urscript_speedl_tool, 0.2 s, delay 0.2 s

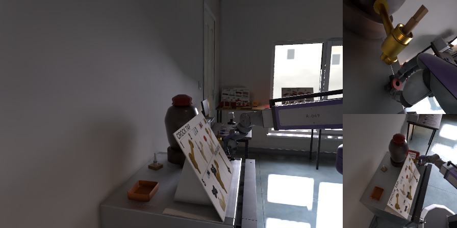R 282 416 1194, 0 100 0, -46 0 89, 23, tips 15 28 122, 24 66 123, 6 66 123, -8 28 64, -18 31 56. Base. Camera 1324, 0 16 99, 100 2 0

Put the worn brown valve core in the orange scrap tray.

speedl(in_tool([0.000, 0.002, -0.021, 0.00, 0.00, 0.00]), a=5)
rq_move(157)
set_thumb([0.000, 0.000, 0.000])
set_index([0.000, 0.000, 0.000])
set_middle([0.000, 0.000, 0.000])
set_ring([-0.003, 0.005, 0.034])
set_little([0.000, 0.000, 0.042])
set_base([0.000, 0.000, 0.00])
